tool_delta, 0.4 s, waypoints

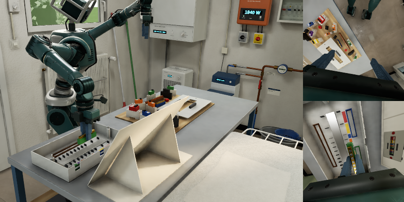R -239 514 998, 0 100 1, 84 0 -55, 13. L -33 204 1744, 0 100 0, -16 0 99, 110. Base. Camera 624, 1 34 94, 100 -4 0

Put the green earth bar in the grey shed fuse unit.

R457517532500499500494 L500500500 B500500500
